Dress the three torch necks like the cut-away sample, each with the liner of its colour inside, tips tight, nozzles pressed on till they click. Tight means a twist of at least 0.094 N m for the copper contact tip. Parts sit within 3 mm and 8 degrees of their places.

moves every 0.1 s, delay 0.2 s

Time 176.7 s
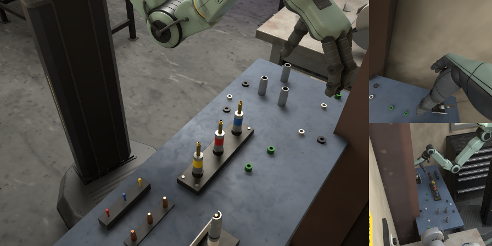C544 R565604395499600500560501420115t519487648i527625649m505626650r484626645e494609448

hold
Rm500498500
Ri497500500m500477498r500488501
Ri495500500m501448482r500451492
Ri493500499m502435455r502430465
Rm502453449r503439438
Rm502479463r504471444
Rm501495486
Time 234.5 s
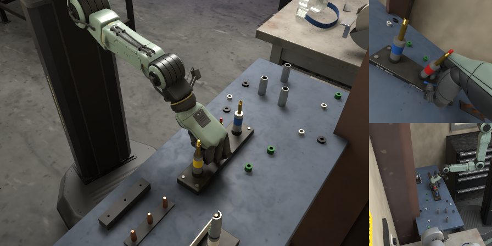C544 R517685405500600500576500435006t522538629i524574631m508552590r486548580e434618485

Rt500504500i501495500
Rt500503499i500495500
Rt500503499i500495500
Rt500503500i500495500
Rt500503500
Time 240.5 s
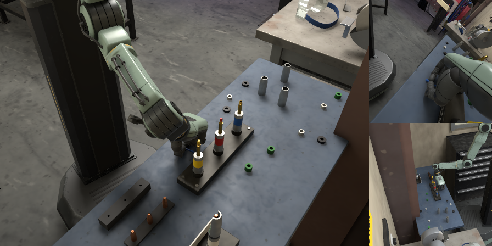C544 R502691417500600500552500586000t522545628i525564630m508554578r486551569e448614460

R499497500i498512500m500499506r500499506
R500490501t500497500i499508500m500499508r500498507
R501482501i499501500m500500507r500499506
R501473500m500500505r500499504
R500468500r500500503
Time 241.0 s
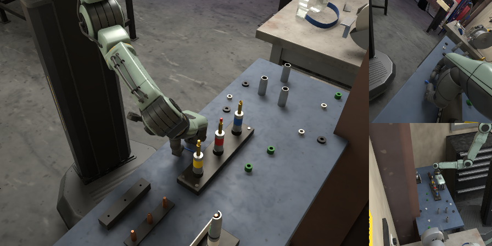C544 R502688417501600499552500586007t522538628i524576630m508552585r486549576e448614460

R500478500
Rm500500501
hold
hold
hold
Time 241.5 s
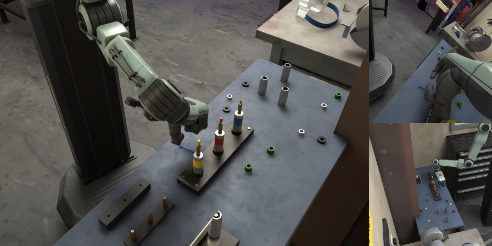C544 R502678417500600499552500586006t522538628i524575630m508552589r486548579e447614462

R500499500
R500498500500503500500
R499497500501508499500
R498498500502512499500
R497498500503515498500
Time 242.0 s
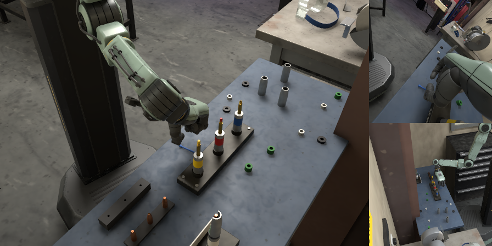C544 R502678417501600500555500584006t522538628i524575630m508552589r486549579e447614462

R497498500504517498500
R497498500503518498500
R498499500503518498500
R498499500503518498500
R497500500503518498500
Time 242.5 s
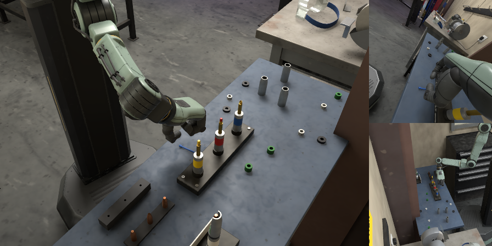C544 R500676417505600505578493563006t522538628i524575630m508552589r486549579e442616467

R497500501503518498500
R497500500503518498500
R497501501503518498500
R498502501503518498500
R499503500503517498500
